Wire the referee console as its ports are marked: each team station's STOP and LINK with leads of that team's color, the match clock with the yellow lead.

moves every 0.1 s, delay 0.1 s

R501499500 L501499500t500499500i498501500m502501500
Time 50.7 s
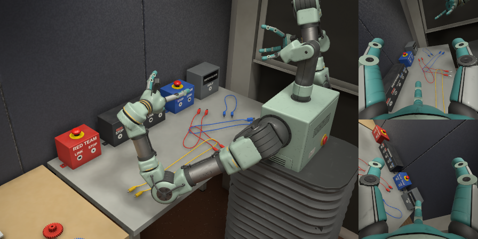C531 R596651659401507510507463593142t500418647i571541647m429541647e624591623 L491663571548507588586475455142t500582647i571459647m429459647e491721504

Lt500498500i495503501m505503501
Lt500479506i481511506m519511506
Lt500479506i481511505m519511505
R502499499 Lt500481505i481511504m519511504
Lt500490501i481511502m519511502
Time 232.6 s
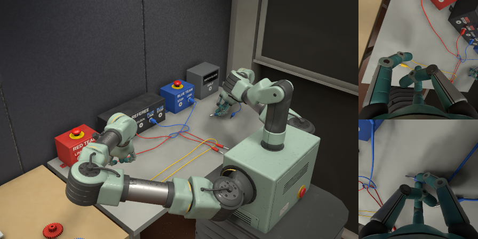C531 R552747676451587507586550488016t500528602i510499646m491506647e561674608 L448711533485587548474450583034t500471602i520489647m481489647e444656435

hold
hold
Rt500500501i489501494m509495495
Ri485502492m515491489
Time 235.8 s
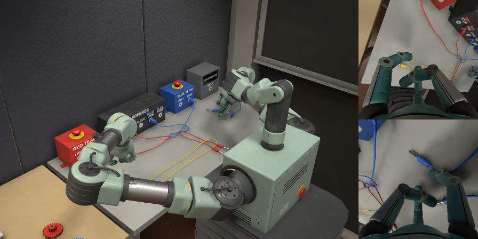C531 R553743675451587507586550488041t500528602i530517649m481511646e561669607 L448711533485587548474450583034t500471602i520489647m481489647e444656435

R506464492499482502500i491495498
R504470495499473504500i494496498
R502474497498469504500
R502478498499471504500
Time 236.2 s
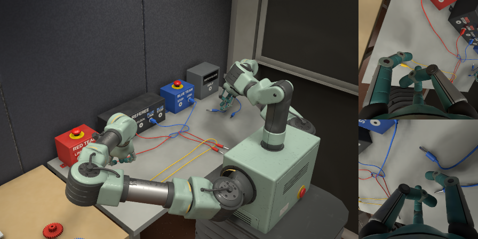C531 R554733673449586497586552503034t500528602i521512647m481511646e568664609 L448711532485587548474450583034t500471602i520489647m481489647e444656435

R502482498499476503500
R501488497500484502500
R501493498
R500496498
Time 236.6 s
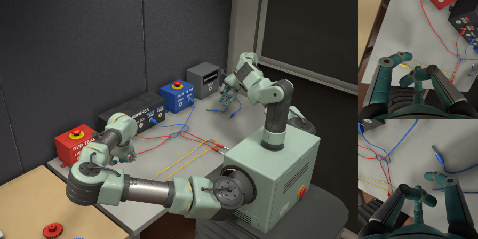C531 R555728672448584484581554523033t500528602i520511646m481511646e576666613 L448711533485587548474450583034t500471602i520489647m481489647e444656435

hold
hold
hold
hold
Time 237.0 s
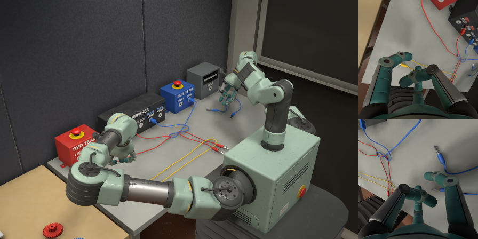C531 R554727672449584483580554525033t500528602i520511646m481511646e577666613 L448711533485587548474450583034t500471602i520489647m481489647e444656435

hold
R500498498
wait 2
B500496500
R500499498 B500484500
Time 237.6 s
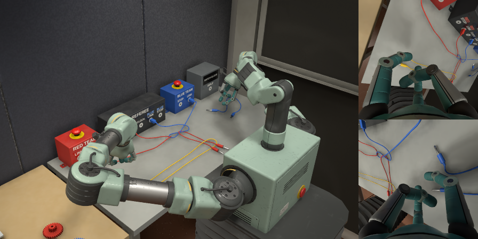C531 R554727672448584483580554525033t500528602i520511646m481511646e577666613 L448711533485587548474450583034t500471602i520489647m481489647e444656435

B500470500
R504502502499500501500 B499463500
B499468499
B500482499
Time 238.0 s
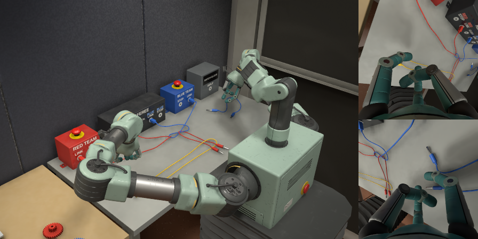C531 R562728681448584483580554525033t500528602i520511646m481511646e587667623 L456711541485587548475450583034t500471602i520489647m481489647e453656445

hold
hold
hold
hold
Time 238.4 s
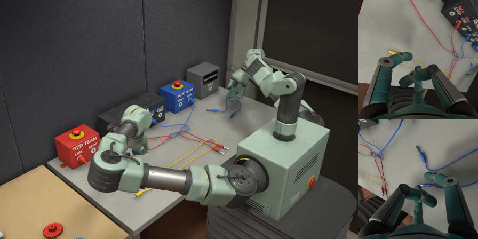C531 R563726682448584483580554525033t500528602i520511646m481511646e586665623 L457711542485587548474450583034t500471602i520489647m481489647e454657445

hold
hold
hold
hold
